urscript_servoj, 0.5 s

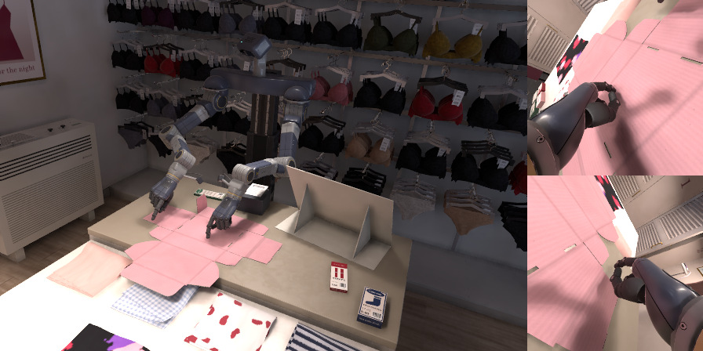R joints 25 60 -77 66 14 -64 43, 674 -185 32, 14 -30 -94, 99 2 14, 0, tips 33 78 94, 29 109 121, 6 40 64, -10 38 59, -22 37 55. L joints 3 51 -25 50 20 -64 -8, 678 98 15, -2 8 -100, -92 39 5, 0, tips 33 -78 94, 29 -110 121, 6 -40 64, -10 -37 59, -22 -38 55. Torso joints 609. Base. Camera 1813 570 820, -88 -25 -41, -30 95 7
servoj([0.4415, 1.0460, -1.3494, 1.1558, 0.2518, -1.1184, 0.7515]) # right
rq_move(255) # right
set_thumb([0.033, 0.078, 0.094]) # right
set_index([0.029, 0.109, 0.121]) # right
set_middle([0.006, 0.040, 0.064]) # right
set_ring([-0.010, 0.038, 0.059]) # right
set_little([-0.022, 0.037, 0.055]) # right
servoj([0.0492, 0.8953, -0.4420, 0.8809, 0.3525, -1.1203, -0.1396]) # left
rq_move(255) # left
set_thumb([0.033, -0.078, 0.094]) # left
set_index([0.029, -0.110, 0.121]) # left
set_middle([0.006, -0.040, 0.064]) # left
set_ring([-0.010, -0.037, 0.059]) # left
set_little([-0.022, -0.038, 0.055]) # left
set_torso([0.609])
set_base([0.000, 0.000, 0.0000])

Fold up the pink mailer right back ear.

servoj([0.4196, 1.0483, -1.3472, 1.1079, 0.2456, -1.0891, 0.7486]) # right
set_thumb([0.033, 0.078, 0.095]) # right
servoj([0.0425, 0.8983, -0.4441, 0.8470, 0.3515, -1.1100, -0.1419]) # left
set_thumb([0.033, -0.079, 0.094]) # left
set_index([0.029, -0.109, 0.121]) # left
set_middle([0.006, -0.040, 0.063]) # left
set_ring([-0.010, -0.037, 0.058]) # left
set_base([0.000, 0.000, -0.0002])
